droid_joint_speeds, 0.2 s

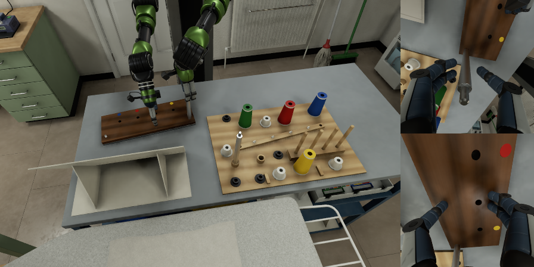R joints 11 -5 88 10 -44 164, 485 -284 38, 0 0 -100, -100 -1 0, 73, tips 0 -45 145, 12 45 146, -12 46 146. L joints -34 43 40 28 -112 46, 523 -135 168, -1 0 -100, -99 -15 0, 36, tips 0 26 145, 12 -27 146, -12 -27 146. Torso joints 838. Base. Camera 1207 -209 813, -59 10 -80, 22 98 -4

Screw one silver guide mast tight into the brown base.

[0.00, 0.00, 0.00, 0.00, 0.00, 0.00, 0.42, 0.000, 0.000, 0.000, 0.000, 0.000, 0.000, 0.000, 0.000, 0.000, 0.11, -0.45, 0.80, 0.60, 0.57, 1.57, 0.71, 0.000, 0.000, 0.000, 0.000, 0.000, 0.000, 0.000, 0.000, 0.000, 0.000, 0.000, 0.000, 0.00]
